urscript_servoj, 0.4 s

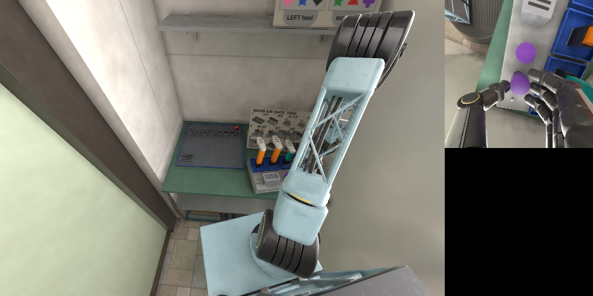R joints 34 36 -19 126 34 24 -86, 394 -378 135, 2 5 -100, 100 9 3, 37, tips 0 -29 176, 30 25 177, 0 31 178, -30 24 177. Torso joints 605. Base. Camera 15 186 951, 62 -14 -77, -22 -98 0
servoj([0.5918, 0.6254, -0.3261, 2.2069, 0.6016, 0.4239, -1.5095])
rq_move(193)
set_thumb([0.000, -0.029, 0.176])
set_index([0.030, 0.025, 0.177])
set_middle([0.000, 0.031, 0.178])
set_ring([-0.030, 0.024, 0.177])
set_torso([0.605])
set_base([0.000, 0.000, 0.0000])

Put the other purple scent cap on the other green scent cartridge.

servoj([0.6054, 0.6342, -0.3147, 2.2087, 0.6085, 0.4117, -1.5205])
rq_move(218)
set_thumb([0.000, -0.025, 0.175])
set_middle([0.000, 0.024, 0.176])
set_base([0.000, 0.000, 0.0002])
